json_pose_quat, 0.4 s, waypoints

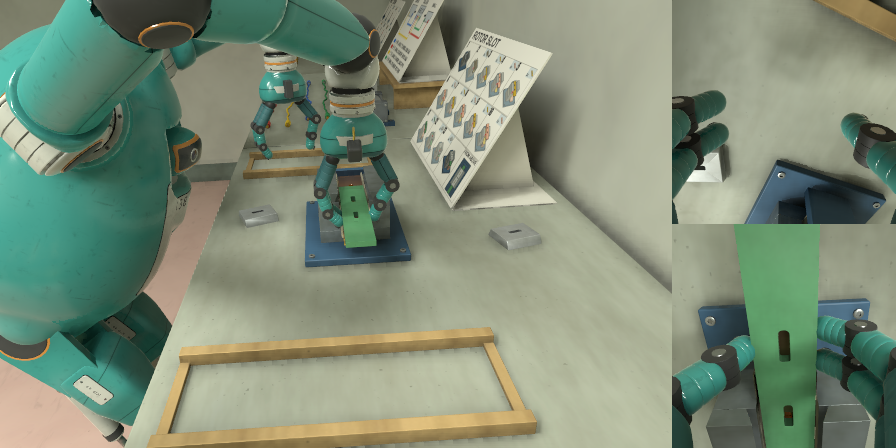R 422 -245 83, 0 1 -100, -99 11 0, 35, tips 0 -26 145, 12 26 147, -12 26 146. L 347 84 93, 0 0 -100, 97 24 0, 72, tips 0 46 145, 12 -44 147, -12 -44 147. Base. Camera 305 -941 401, 11 90 -43, 99 -15 -5
{"right": {"position": [0.422, -0.245, 0.083], "rotation": [0.002, -0.668, 0.744, 0.003], "gripper": 0.035, "thumb": [0.000, -0.026, 0.145], "index": [0.012, 0.026, 0.147], "middle": [-0.012, 0.026, 0.146]}, "left": {"position": [0.347, 0.084, 0.093], "rotation": [0.000, -0.618, -0.786, -0.001], "gripper": 0.072, "thumb": [0.000, 0.046, 0.145], "index": [0.012, -0.044, 0.147], "middle": [-0.012, -0.044, 0.147]}, "base": [0.000, 0.000, 0.000]}

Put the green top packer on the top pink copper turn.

{"right": {"gripper": 0.043, "thumb": [0.000, -0.031, 0.146], "index": [0.012, 0.031, 0.147], "middle": [-0.012, 0.031, 0.147]}, "left": {"gripper": 0.073, "thumb": [0.000, 0.045, 0.145]}}
